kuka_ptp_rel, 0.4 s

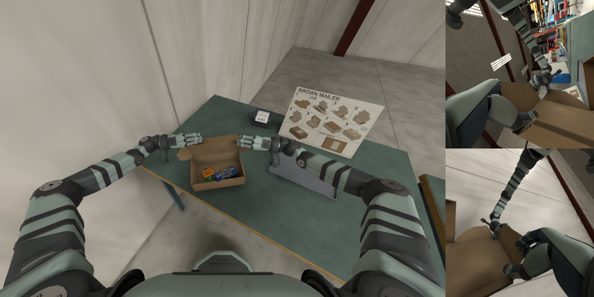R joints 72 48 82 82 -23 -51 -139, 551 -77 1092, 51 80 -33, -49 58 65, 40, tips 12 13 104, 18 66 105, 4 65 105, -10 56 100. L joints 71 49 85 77 -23 -59 -137, 555 105 1099, 48 -82 -33, 52 56 -65, 35, tips 21 -17 104, 13 -66 104, 3 -63 105, -10 -60 102. Torso joints 829. Base. Head 0 50. Camera 131 0 1558, 64 0 -77, 0 -100 0

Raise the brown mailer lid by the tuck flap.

R: PTP_REL {A1 5.71, A2 -1.34, A3 -8.29, A4 -1.59, A5 -1.59, A6 -3.74, A7 -14.23}
R: GRIP(40.3)
R: SET_ring({ring_x -1.4, ring_y 8.0, ring_z -0.9})
L: PTP_REL {A1 5.95, A2 -0.85, A3 -9.12, A4 -0.53, A5 -2.70, A6 -2.48, A7 -13.53}
L: GRIP(35.1)
L: SET_thumb({thumb_x 0.0, thumb_y 4.4, thumb_z 1.3})
L: SET_index({index_x -0.3, index_y -1.7, index_z 1.2})
L: SET_middle({middle_x 0.3, middle_y -2.6, middle_z 1.2})
L: SET_ring({ring_x 0.0, ring_y -6.1, ring_z 0.0})
